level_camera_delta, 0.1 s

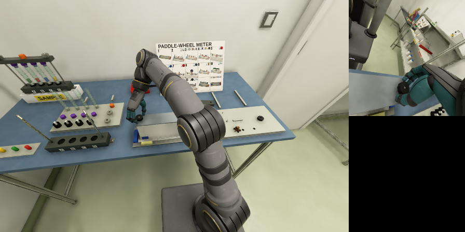R -142 389 356, 0 100 0, -55 0 -84, 34, tips 12 16 105, 20 62 105, 5 62 105. Base. Head -7 47. Camera 529, 0 73 68, 100 0 0

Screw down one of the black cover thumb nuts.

R500500500500500500503t500498500i500502500m501502500 B500500500
